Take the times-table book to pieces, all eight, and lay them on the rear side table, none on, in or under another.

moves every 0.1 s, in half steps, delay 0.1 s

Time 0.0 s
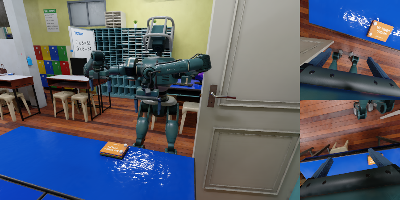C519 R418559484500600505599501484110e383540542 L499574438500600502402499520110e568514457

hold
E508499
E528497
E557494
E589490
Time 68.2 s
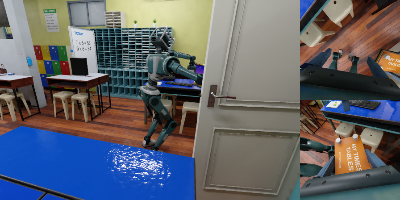C519 R642591666467561572590498543090e611559574 L625574719498600498540499408110e569514765

E434527
hold
hold
hold
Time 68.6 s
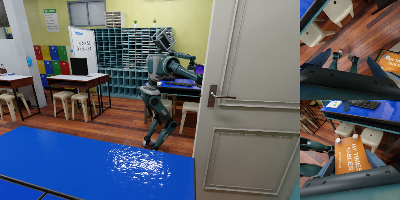C519 R642591666467561572590498543090e611559574 L625574719498600499540499408110e569514765

hold
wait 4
B500500497
B500500491
B500500486
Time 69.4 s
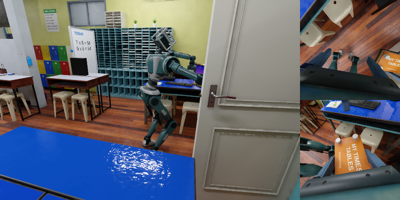C519 R642591666468561572590498543090e611559574 L625574718498600498540499408110e570514765

B500500481
B500500476
B500500472
B500500468
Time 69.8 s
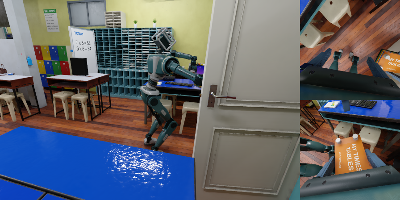C519 R642591659472561574593498537090e605559569 L628574712498600499534499406110e575514762

B500500463
B500500459
B500500454
B500500450
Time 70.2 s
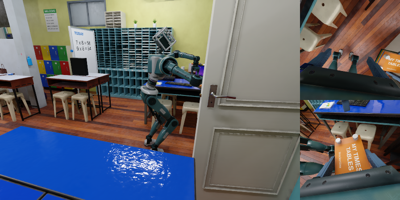C519 R641591645480561577596498527090e593559559 L632574700498600499524499403110e585514755

B500500446
B500500443
B500500439
B500500436
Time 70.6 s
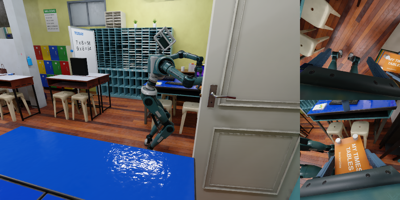C519 R635591625493561579599498510090e575559548 L636574680498600499507499400110e599514742

B500500433
B500500430
B500500428
B500500426
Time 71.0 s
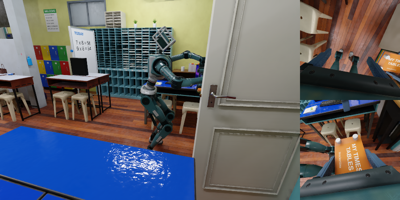C519 R624591602510561579599498489090e549559539 L636574656498600500486499401110e613514724

B500500423
B500500421
B500500420
B500500418
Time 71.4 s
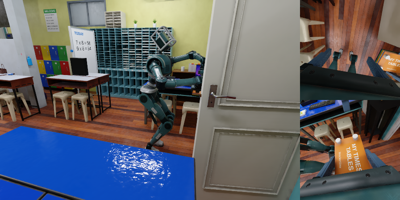C519 R605591578528561574594498466090e517559536 L630574628498600500463499407110e623514700

B500500416
B500500416
B500500416
B500500416
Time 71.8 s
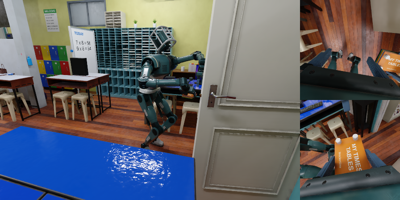C519 R580591559546561564582498443090e484559540 L616574600498600501440499420110e628514671

B500500415
B500500416
B500500416
B500500418
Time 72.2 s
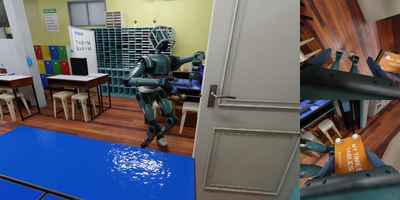C519 R549591547561561550564498424090e452559554 L595574577498600502422499438110e626514643

B500500418
B500500421
B500500422
B500500424
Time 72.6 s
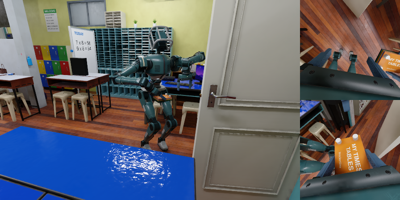C519 R518591543572561533543498410090e425559574 L570574561499600502408499460110e616514616

B500500427
B500500429
B500500432
B500500435
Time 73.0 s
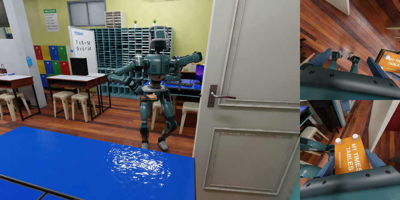C519 R489591546578561515521498402090e406559598 L544574552499600502402499482110e602514595

B500500438
B500500441
B500500444
B500500448
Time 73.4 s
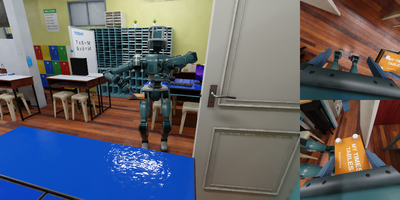C519 R466591554579561500502498400090e395559621 L521574549500600502400499501110e586514580

B500500452
B500500457
B500500460
B500500465
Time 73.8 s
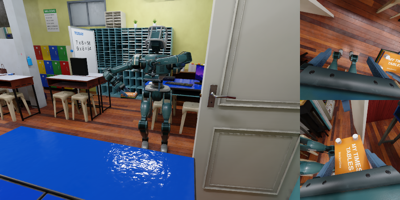C519 R450591563578561488487498401090e390559640 L503574550500600502401499516110e572514571

B500500470
B500500474
B500500478
B500500484
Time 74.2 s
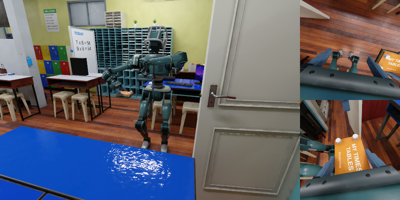C519 R440591570577561480477498403090e387559653 L492574552500600502403499526110e562514566

B500500489
B500500493
B502499497
B509497500
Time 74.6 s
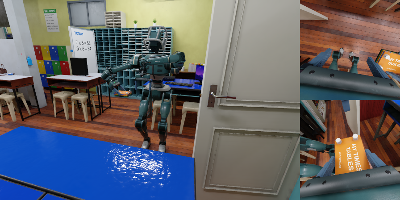C519 R436591573576561478473498404090e387559658 L487574553500600502405499530110e558514564

B521493501
B535489500
B545485500
B552483500
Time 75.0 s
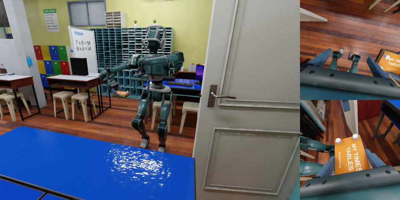C519 R431591566576561477473498404090e382559650 L482574546500600502405499530110e553514557

B556482500
B556482500
B552483500
B545485500
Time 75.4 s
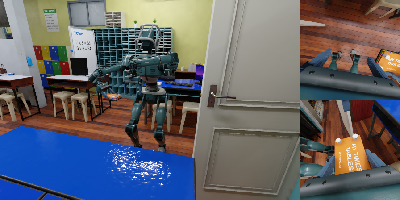C519 R416591545576561478473498404090e367559629 L467574524500600502405499530110e538514536

B535488500
B523492500
B510497500
hold
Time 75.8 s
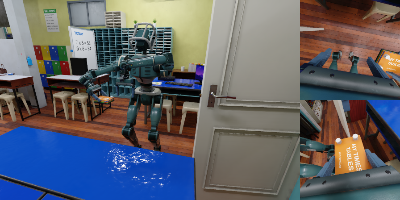C519 R406592531576561478473498404090e357559615 L457574510500600503405499530110e528514522

B500500500
B502499500
B504499500
B505499500
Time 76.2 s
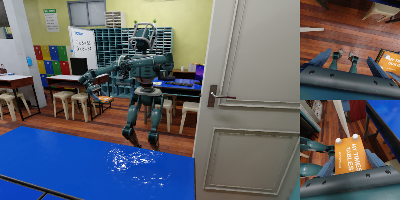C519 R406591530576561478473498404090e356559615 L457574510500600502405499530110e528514521

B505498500
B506498500
B507497500
B508497500
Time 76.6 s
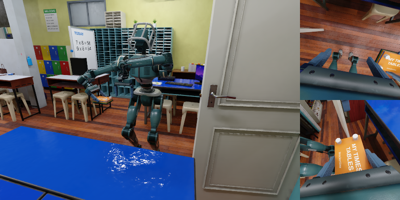C519 R404591529576561478473498404090e355559613 L456574508500600502405499530110e527514519

B508497500
B508498500
B509498500
B509497500
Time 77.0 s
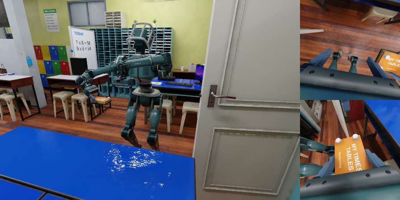C519 R402591525576561478473498404090e353559610 L453574505500600502405499530110e524514516

B510496500
B510497500
B510497500
B510497500
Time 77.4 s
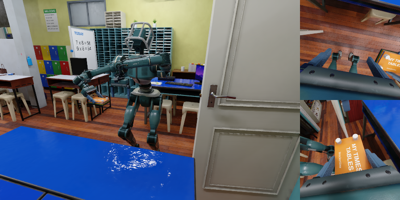C519 R399591522576561478473498404090e350559606 L451574501500600502405499530110e522514513

B510497500
B509497500
B509497500
B509497500
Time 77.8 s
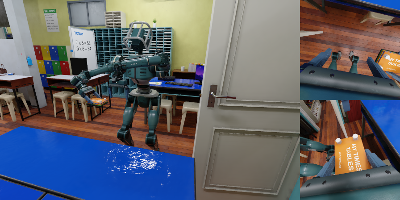C519 R397591518576561478473498404090e348559602 L448574497500600502405499530110e519514509

B509497500
B508497500
B507497500
B507498500
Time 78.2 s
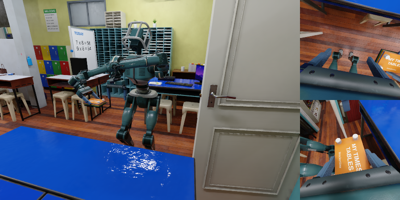C519 R394591515576561478473498404090e345559599 L446574494500600502405499530110e517514506

B506498500
B505498500
B504499500
B503499499
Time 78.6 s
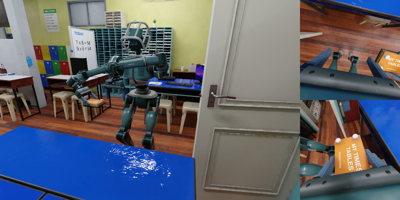C519 R393591512576561478473498404090e344559597 L444574492500600502405499530110e515514503

B503499500
hold
hold
hold
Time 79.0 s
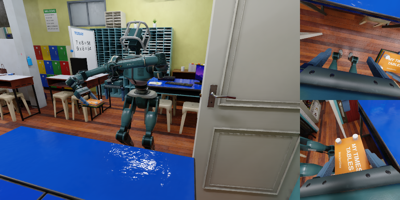C519 R392591511576561478473498404090e343559596 L443574490500600502405499530110e514514502

hold
B501500500
hold
B502499500
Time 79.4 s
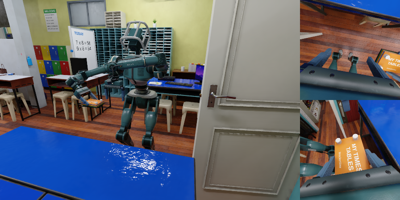C519 R392591511576561478473498404090e343559595 L443574491500600502405499530110e514514502

B502499499
B502499499
B503499500
B503499501
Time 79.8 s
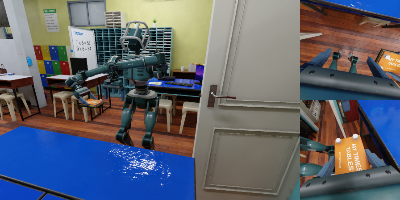C519 R391591511576561477473498404090e342559595 L442574490500600502405499530110e514514501

B503499500
B503499500
B504499500
B504499500
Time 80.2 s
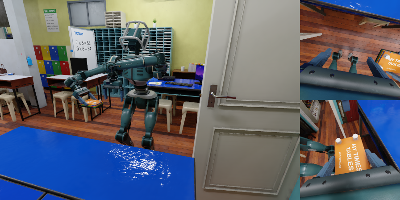C519 R390591509576561478473498404090e341559594 L442574489500600502405499530110e513514500

B504499500
B504498500
B504498500
B504499500
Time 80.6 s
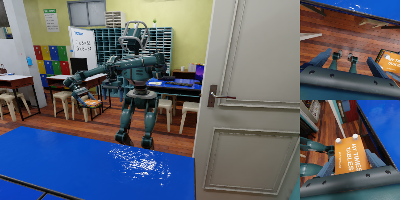C519 R389591508576561478473498404090e340559592 L441574487500600502405499530110e512514499

B505499500
B505498500
B505498500
B505498500
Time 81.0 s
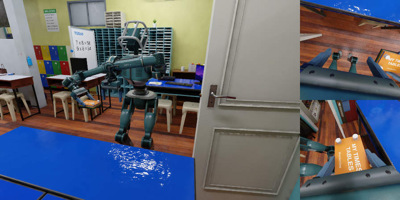C519 R388591506576561478473498404090e339559590 L439574485500600502405499530110e510514497

B505499500
B505499500
B505498500
B505498500
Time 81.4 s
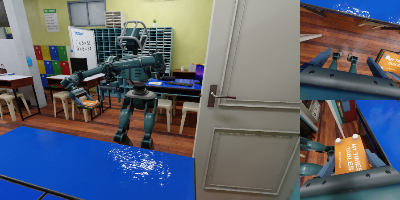C519 R387591504576561478473498404090e338559588 L438574483500600502405499530110e509514495

B505498500
B505499500
B505499500
B505498500
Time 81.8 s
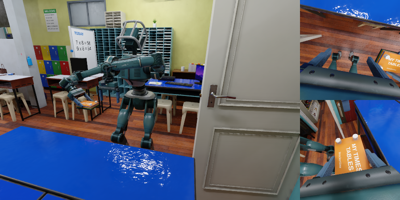C519 R385591502576561478473498404090e336559586 L437574481500600502405499530110e508514493

B504498500
B504499500
B504499500
B504499500
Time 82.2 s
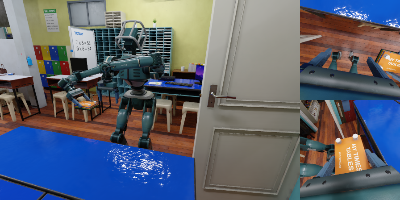C519 R384591500576561478473498404090e335559585 L435574480500600502405499530110e507514491

B504499500
B504498500
B503498500
B503499500
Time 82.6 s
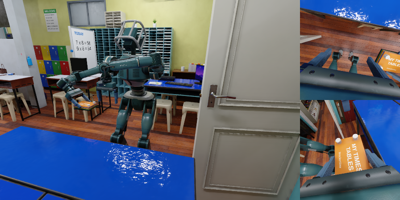C519 R383591499576561478473498404090e334559583 L434574478500600502405499530110e505514490

B503500500
B503499500
hold
B502499500
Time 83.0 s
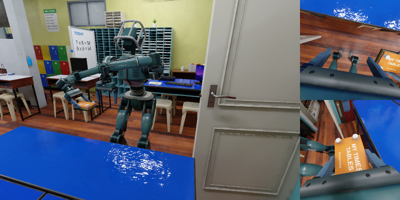C519 R382591498576561478473498404090e333559582 L434574477500600502405499530110e505514489

hold
B501500500
hold
B501500500
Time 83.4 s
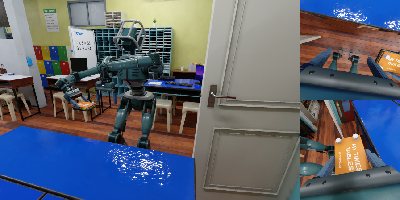C519 R382591497576561478473498404090e333559582 L433574476500600502405499530110e504514488

hold
B508497500
B520493500
B533489500
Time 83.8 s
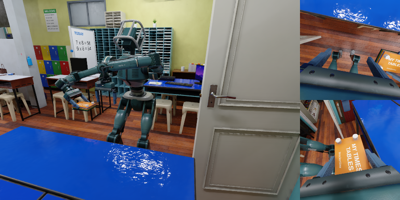C519 R381591496576561477473498404090e332559580 L433574476500600502405499530110e503514487

B544486500
B552483500
B556482500
B554482500
